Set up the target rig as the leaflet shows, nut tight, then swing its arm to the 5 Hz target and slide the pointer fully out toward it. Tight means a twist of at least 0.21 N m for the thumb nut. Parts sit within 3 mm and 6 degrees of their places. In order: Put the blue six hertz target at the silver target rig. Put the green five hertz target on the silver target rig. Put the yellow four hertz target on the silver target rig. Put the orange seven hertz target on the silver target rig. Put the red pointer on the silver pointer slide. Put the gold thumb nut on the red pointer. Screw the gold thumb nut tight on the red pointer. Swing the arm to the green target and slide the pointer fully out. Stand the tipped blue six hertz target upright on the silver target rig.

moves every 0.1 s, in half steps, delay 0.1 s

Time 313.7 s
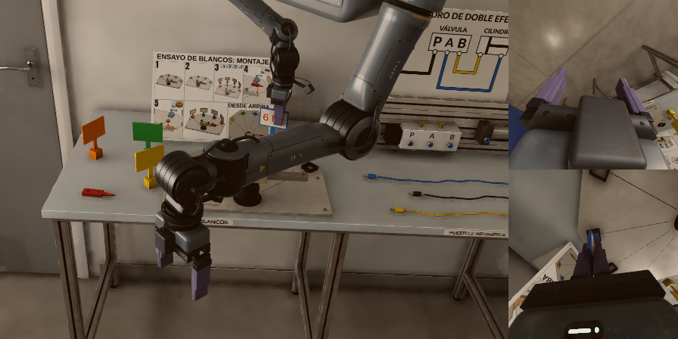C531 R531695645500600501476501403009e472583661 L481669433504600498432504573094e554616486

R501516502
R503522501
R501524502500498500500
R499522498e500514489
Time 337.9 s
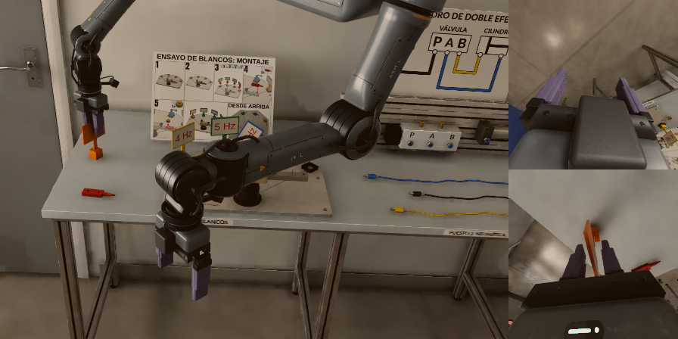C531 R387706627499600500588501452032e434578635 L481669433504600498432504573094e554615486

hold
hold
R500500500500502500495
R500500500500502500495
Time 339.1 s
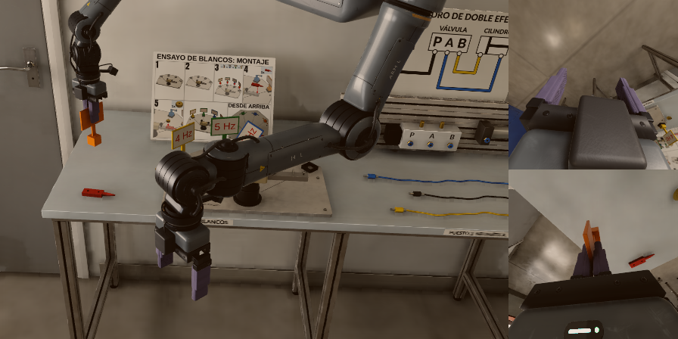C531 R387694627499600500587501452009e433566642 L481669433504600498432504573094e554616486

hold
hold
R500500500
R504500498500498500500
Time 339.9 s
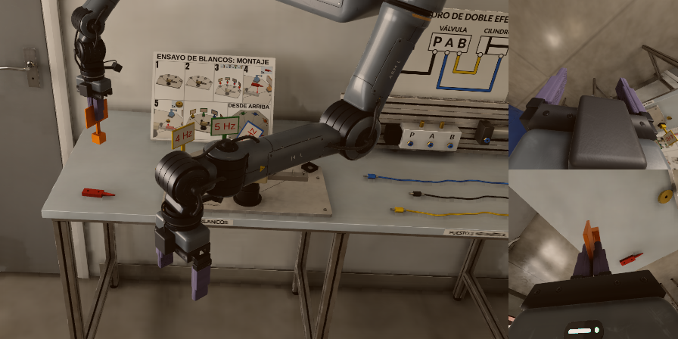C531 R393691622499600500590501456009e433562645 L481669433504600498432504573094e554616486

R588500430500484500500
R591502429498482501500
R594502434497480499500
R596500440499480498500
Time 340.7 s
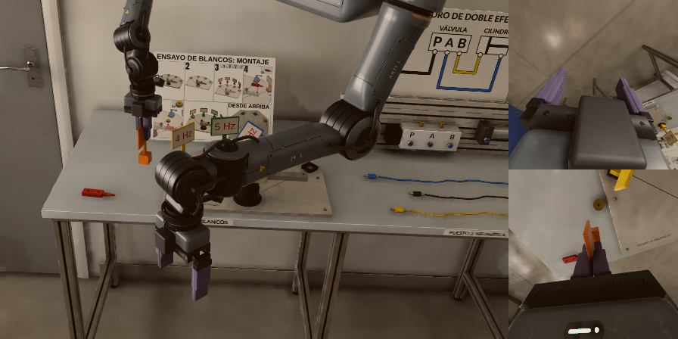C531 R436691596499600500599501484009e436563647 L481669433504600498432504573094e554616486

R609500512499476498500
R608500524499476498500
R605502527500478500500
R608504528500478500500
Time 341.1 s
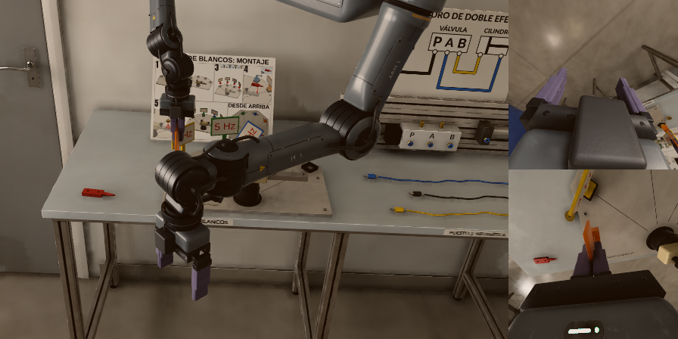C531 R460691599499600500600501502009e439564650 L481669433504600498432504573094e554616486

R607502531500476500500
R606500535500476500500e521520508
R605500533500478500500e525526507
R605498527498478501500e534536507
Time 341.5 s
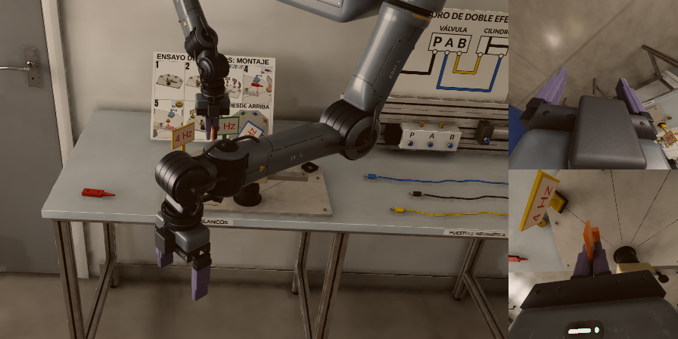C531 R484691606499600500598501520009e443568652 L481669433504600498432504573094e554616486

R608500528498476501500e540544507
R608500530500476500500
R606500529500478500500
R606500529500478500500
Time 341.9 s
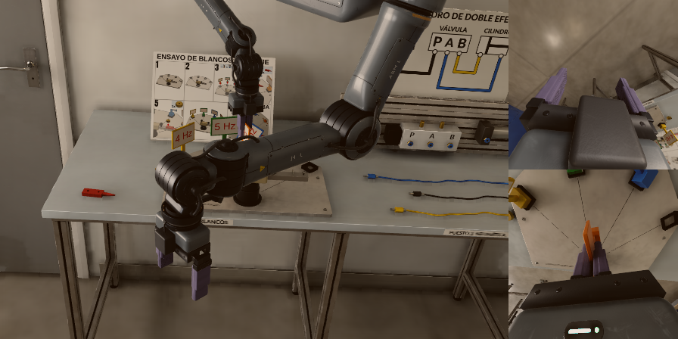C531 R506691611500600499594501535009e452577654 L481669433504600498432504573094e554616486

R606500529500476500500
R607502531501476502500
R607500533499476503500
R609498532500476500500e582548489
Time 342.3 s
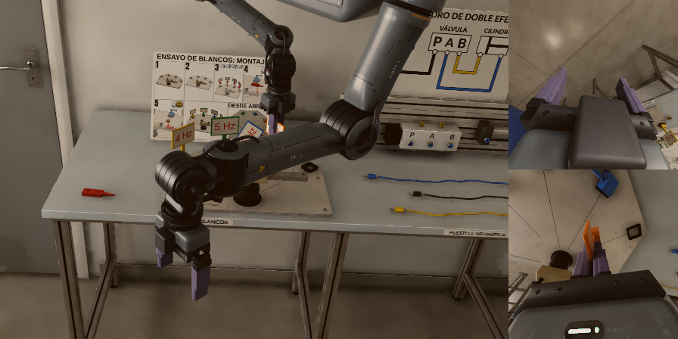C531 R533691619500600499585501553009e467589653 L481669433504600498432504573094e554616486

R606504529500478500500e583544485
R602512524500480500500e584538484
R583512521500482500500
R556510513500488500500
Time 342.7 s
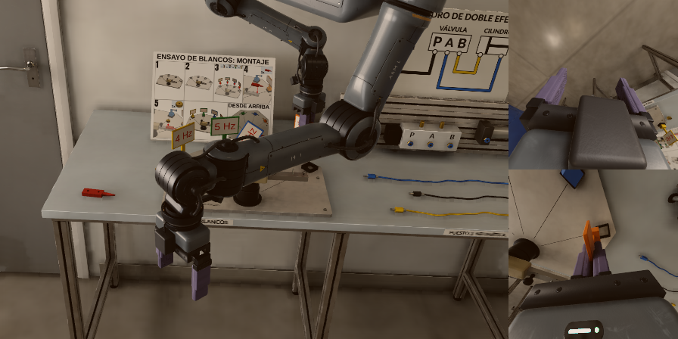C531 R556693625500600499575501566009e485599650 L481669433504600498432504573094e554616486

R527506508502494499500
R510502502
hold
hold
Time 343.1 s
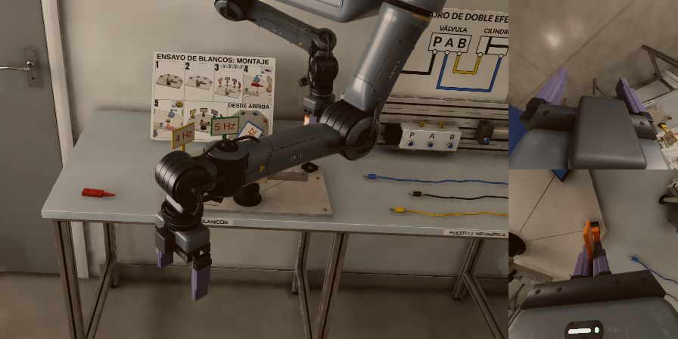C531 R562694626500600499572501570009e492601649 L481669433504600498432504573094e554616486

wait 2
R497520499
R497540497
R498540496
R500530500
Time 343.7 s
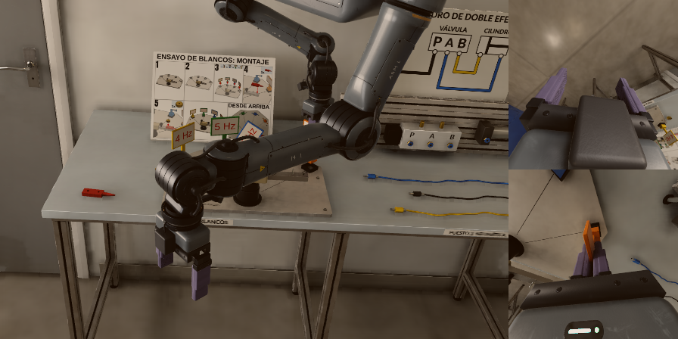C531 R561699626500600499572501569009e492602648 L481669433504600498432504573094e554616486

R501522502
R500518500
R500512500
R500506500
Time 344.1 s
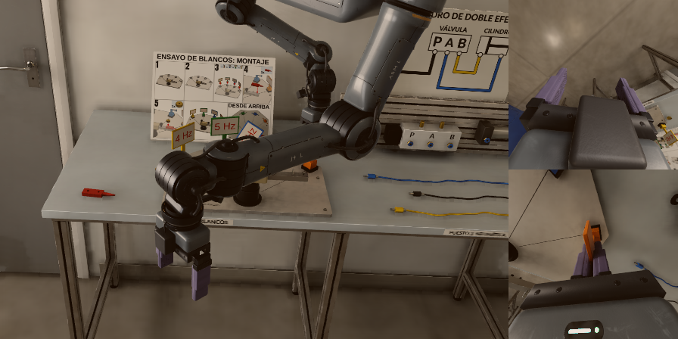C531 R561704626500600499572501570009e493603647 L481669433504600498432504573094e554616486

hold
hold
R500502500500500500523
hold
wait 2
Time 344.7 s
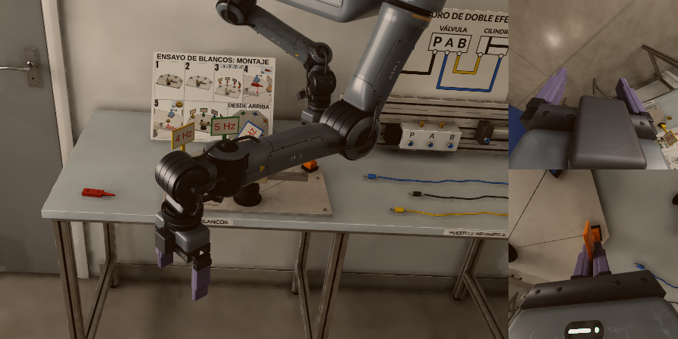C531 R561705626499600499572501569009e494603647 L481669433504600498432504573094e554616486

hold
hold
R501484502500500500518
R500458500
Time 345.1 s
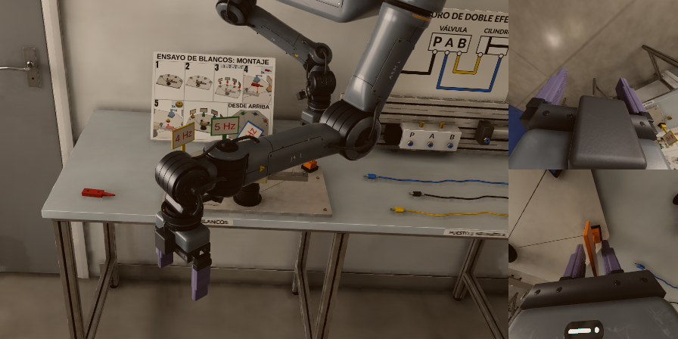C531 R561705626500600499572501569032e493603647 L481669433504600498432504573094e554616486

R498432501e487490510
R496416495500502500500
R480426489500510500500
R453454481498522501500
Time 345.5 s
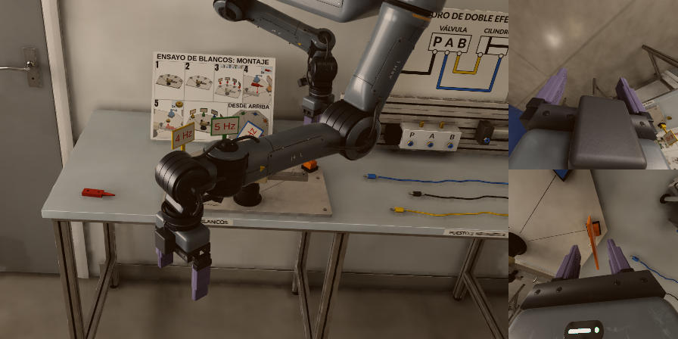C531 R561691625500600499572500569050e491600649 L481669433504600498432504573094e554616486

R420482475499534503500
R397498468501544502500
R386504462500548500500e407464507
R381502459500548500500e406456503
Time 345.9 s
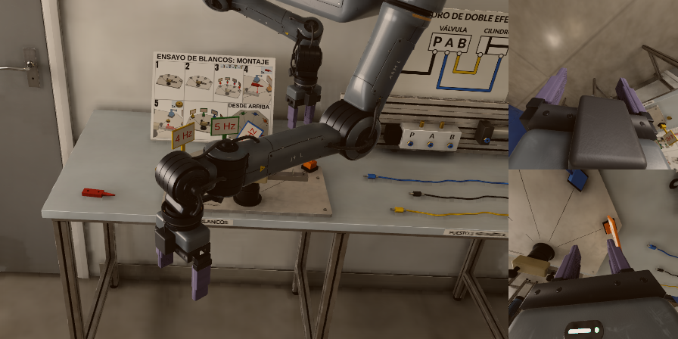C531 R545685620499600499587501550050e479595653 L481669433504600498432504573094e554616486

R381502459500548500500e411446505
R383502460500550500500e417438505
R383502460498550501500
R383500460498550501500
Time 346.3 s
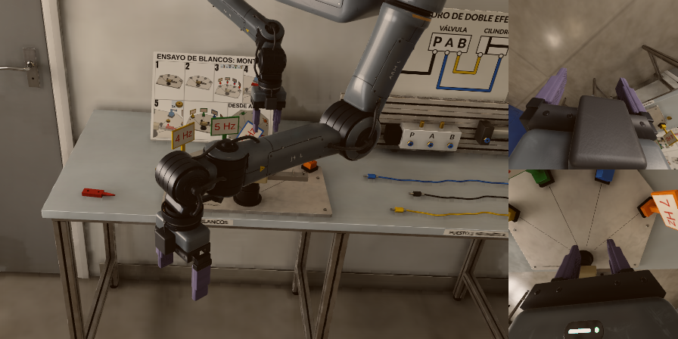C531 R518686611499600500599501514050e459583654 L481669433504600498432504573094e554616486

R384500462499550498500
R385498464499550498500
R386498466499548498500
R389498464501548497500
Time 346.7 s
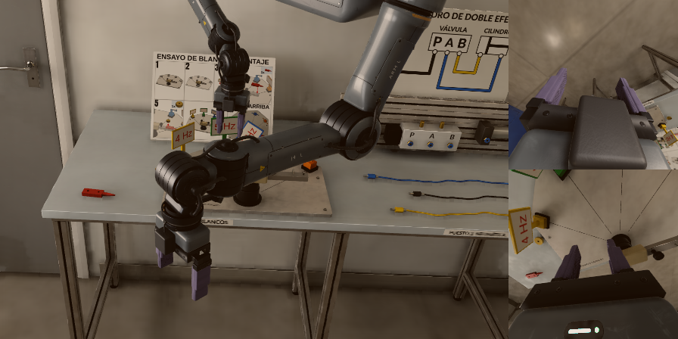C531 R491686603498600500597502476050e446570654 L481669433504600498432504573094e554616486

R387500463502550499500
R386500462500550500500
R385500464499550498500
R383500465502550499500
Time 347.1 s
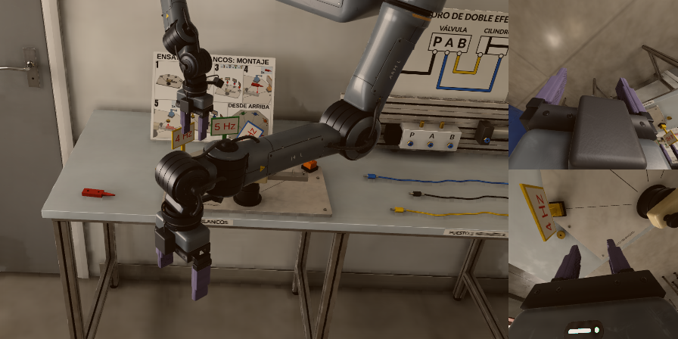C531 R465685595498600500582501442050e440565651 L481669433504600498432504573094e554616486

R386506466502550499500
R390518466500550500500e485522469
R395536468500548500500
R399552467500544500500
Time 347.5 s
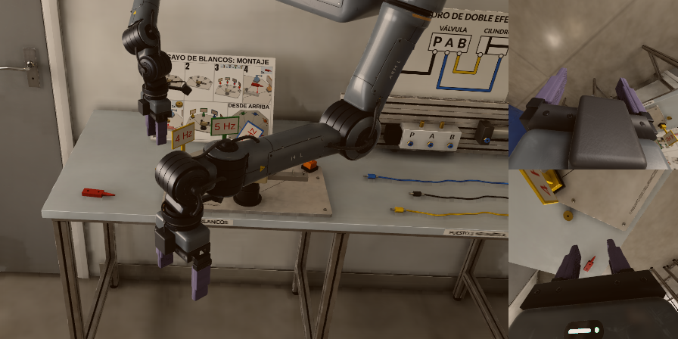C531 R439687589499600501554501416050e437567646 L481669433504600498432504573094e554616486

R406562468500542500500
R405564466500542500500
R405564466500542500500
R409566469501540502500
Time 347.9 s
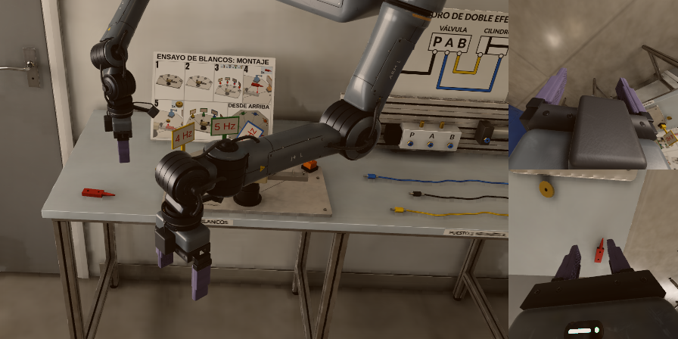C531 R417700582500600501523501403050e436580635 L481669433504600498432504573094e554616486

R423558476501536502500
R442542481501526502500
R464524491501516502500
R486510497
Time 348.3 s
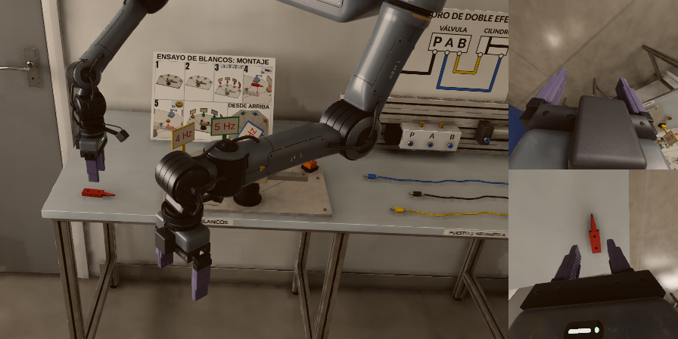C531 R400712577500600501497501400050e436592618 L481669433504600498432504573094e554616486

R496502502
hold
hold
R498518501
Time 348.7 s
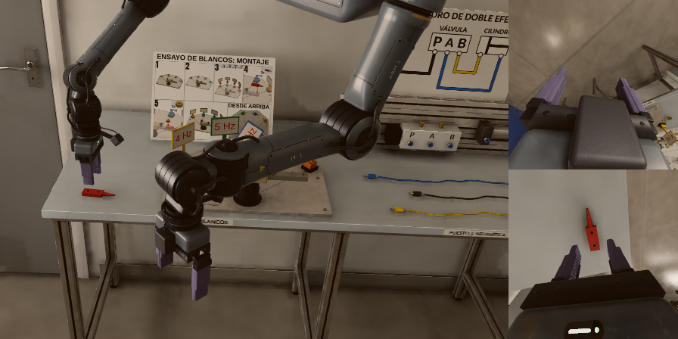C531 R398714576500600501494501400050e436593616 L481669433504600498432504573094e554616486

R498538501
R499548498
R500548500
R498538501
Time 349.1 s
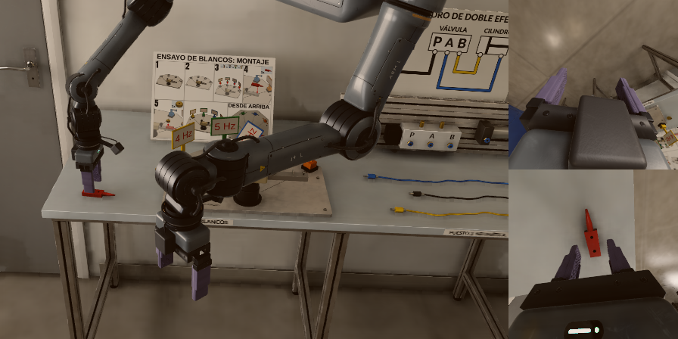C531 R397722577500600501494501400050e438596610 L481669433504600498432504573094e554616486

R498526501500500500469
R498516501
R498508501
hold
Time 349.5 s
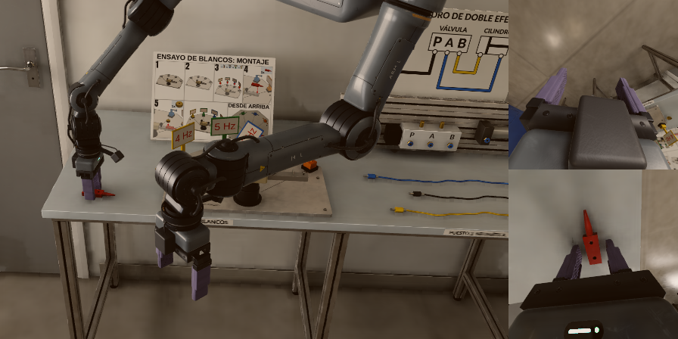C531 R397727577500600501494501400039e440600601 L481669433504600498432504573094e554616486

hold
R501500502501500502490
R501500502501500502490
R500498500500500500490
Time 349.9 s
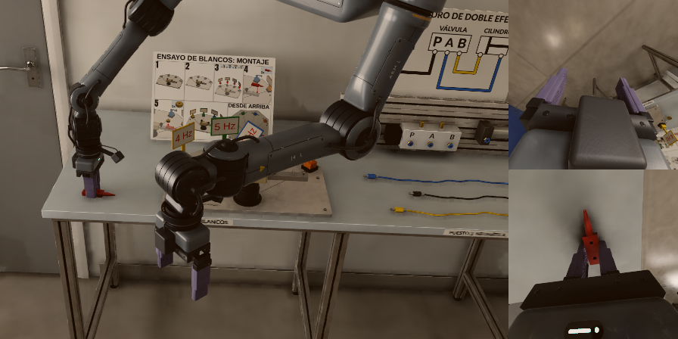C531 R397727577499600501494501400023e440600601 L481669433504600498432504573094e554616486

R499486498
R497468499
R496448502e479468559
R498436501
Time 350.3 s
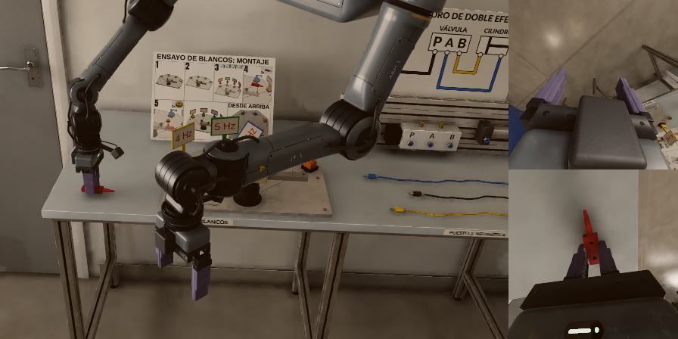C531 R397722577499600501494501400023e439598606 L481669433504600498432504573094e554616486

R501444502
R503460501
R502478499
hold
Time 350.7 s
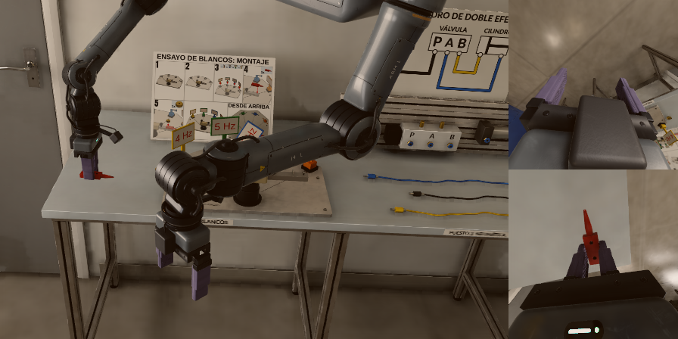C531 R397711577499600501494501400023e436591617 L481669433504600498432504573094e554616486

hold
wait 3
R499500498
hold
hold
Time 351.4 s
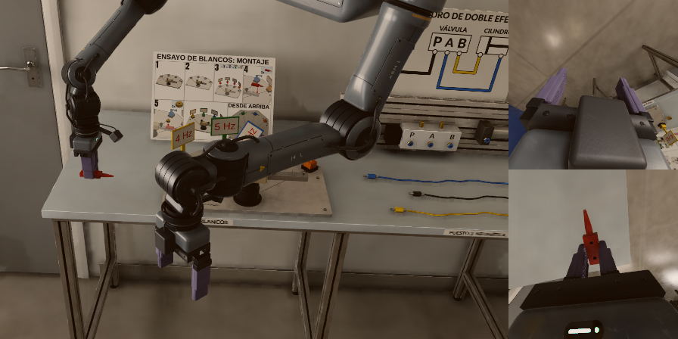C531 R397711577500600501494501400023e435591618 L481669433504600498432504573094e554616486

hold
R518484501
R540468502
R562452504500498500500
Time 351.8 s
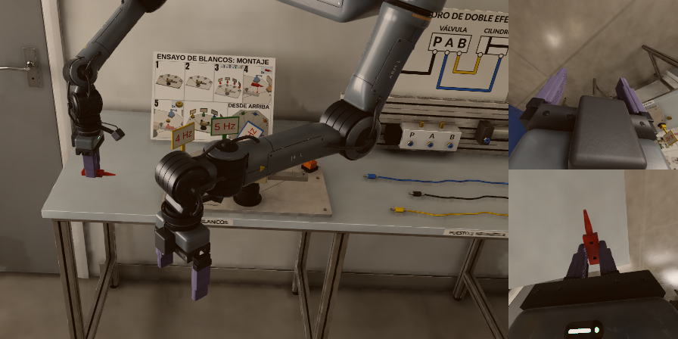C531 R400709577499600501494501400023e436590620 L481669433504600498432504573094e554616486

R578440504
R587438506
R592440507499498498500
R599448503
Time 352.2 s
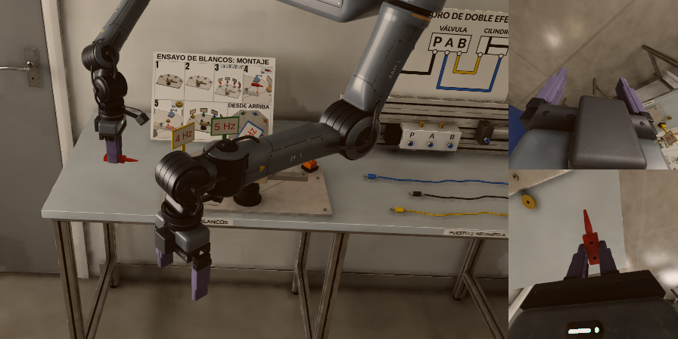C531 R414698578499600501495501400023e437582634 L481669433504600498432504573094e554616486

R602456500e502472530
R605468501502498499500
R606478503
R611488505499498498500
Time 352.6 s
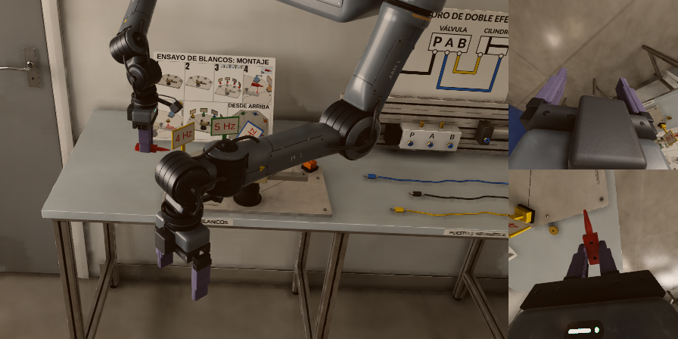C531 R440687578499600501497501400023e438576641 L481669433504600498432504573094e554616486

R609492506
R609496506500498500500
R610498503500496500500
R612498502
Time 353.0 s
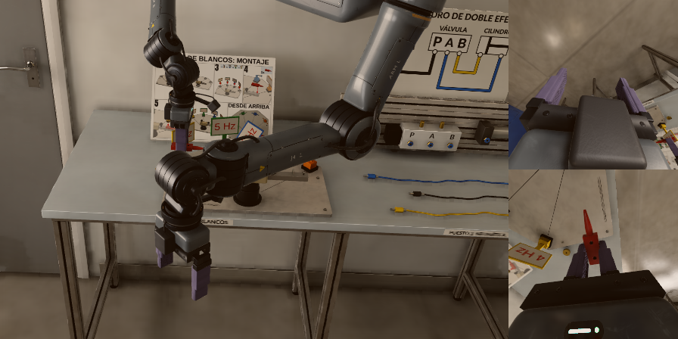C531 R464685579499600501498501400023e442579644 L481669433504600498432504573094e554616486

R610498503
R610500503500498500500e530530500
R610504503e526530495
R608502504498498501500
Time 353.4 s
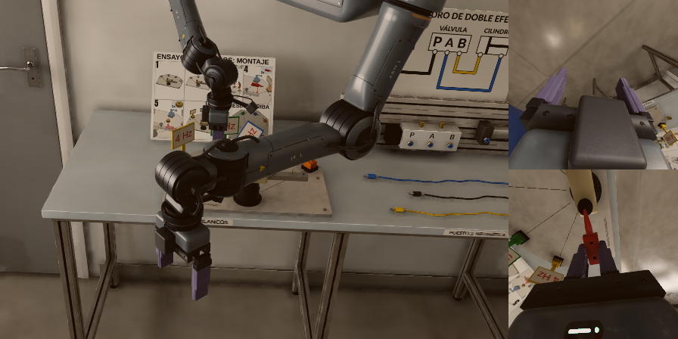C531 R489685579500600501500501400023e449586645 L481669433504600498432504573094e554616486

R608500504
R606500503499498498500
R601502503500498500500
R602500505500498500500
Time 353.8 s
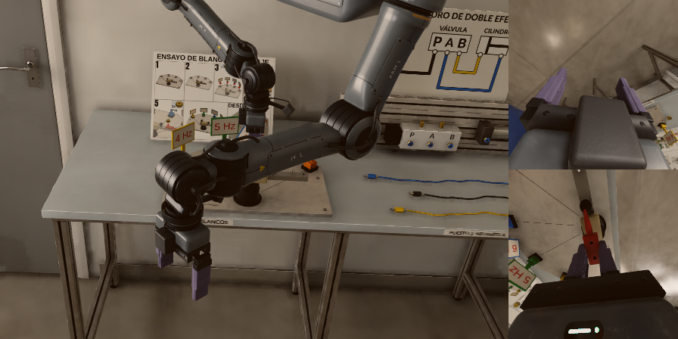C531 R513686580500600501501501400023e453594639 L481669433504600498432504573094e554616486

R604500504500498500500
R603510506500498500500
R598522506500498500500
R574534505502498499500
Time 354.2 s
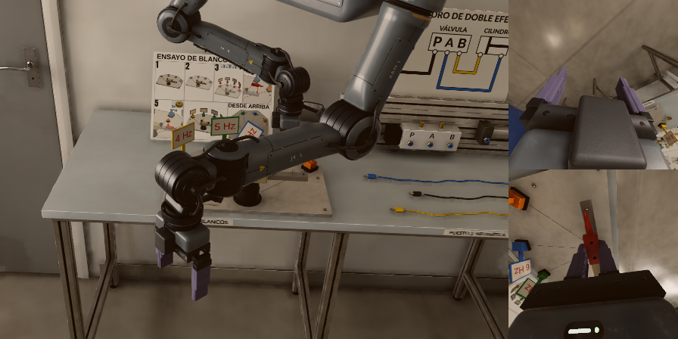C531 R535688580499600500503500400023e456608615 L481669433504600498432504573094e554616486

R543542504
R517532504
hold
hold
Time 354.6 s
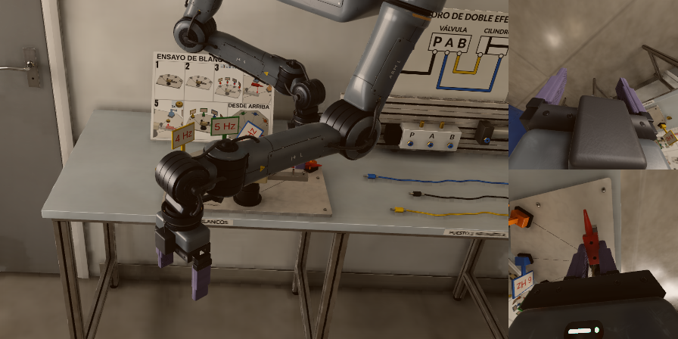C531 R543695581500600501504501400023e467614613 L481669433504600498432504573094e554616486

hold
R498508501
R498514501
R500514500
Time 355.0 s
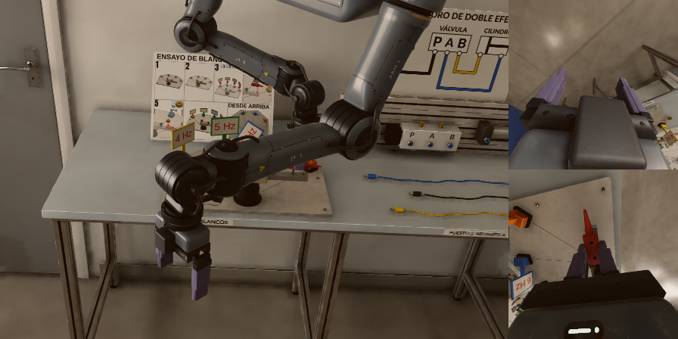C531 R543696580500600501504501400023e468614614 L481669433504600498432504573094e554616486

R499514498
R499512498
R498510501
hold
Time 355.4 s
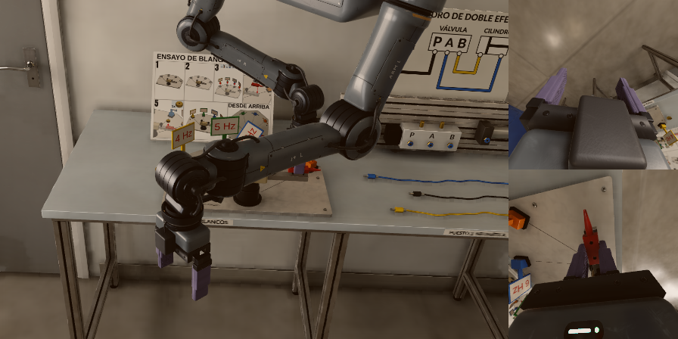C531 R543699580500600501504501400023e469614616 L481669433504600498432504573094e554616486

hold
hold
R497508499
R497514499501500502519
R496512502
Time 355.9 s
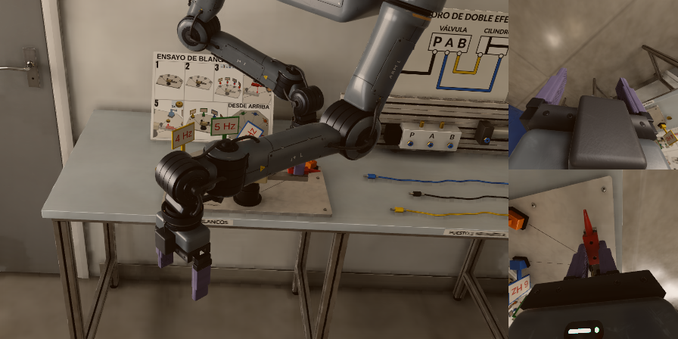C531 R543699580500600501504501400023e470614617 L481669433504600498432504573094e554616486

R497508499
hold
hold
hold
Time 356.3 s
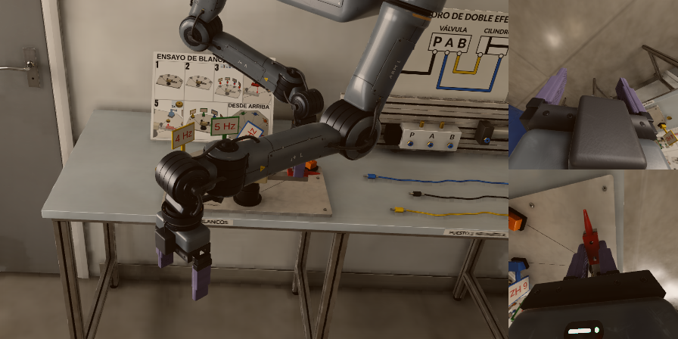C531 R543701580500600502504502400030e471614617 L481669433504600498432504573094e554616486

hold
hold
hold
R495476504500500500513
R487452510
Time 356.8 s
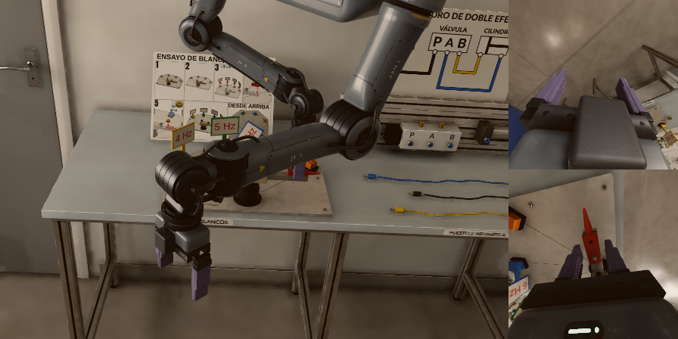C531 R543702580499600501504501400042e471614617 L481669433504600498432504573094e554616486

R466442527
R444442548500500500500e417470472
R424456563
R412474570e420446521
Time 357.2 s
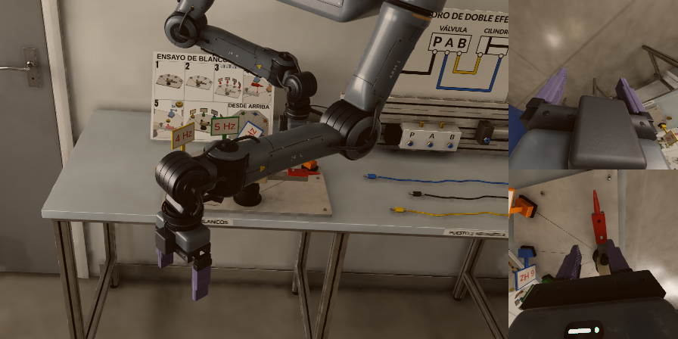C531 R536690586500600501504501400054e458610613 L481669433504600498432504573094e554616486

R413488576e442432579
R413496576e463414622
R410500575e475396635
R408500574e482386621
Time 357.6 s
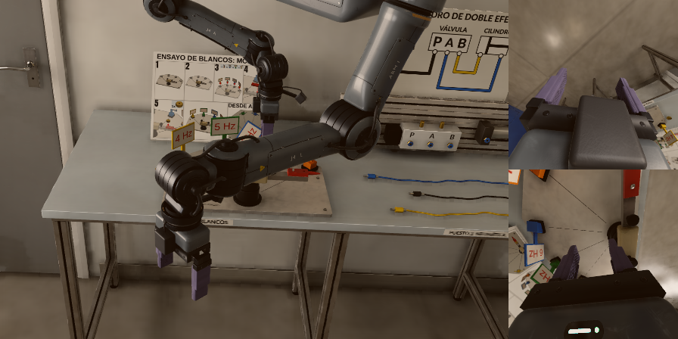C531 R517686602500600501504501400055e445595628 L481669433504600498432504573094e554615486

R409498571e482388590
R412496570e479398557
R411500566e479408537
R407502563500502500500e484414529
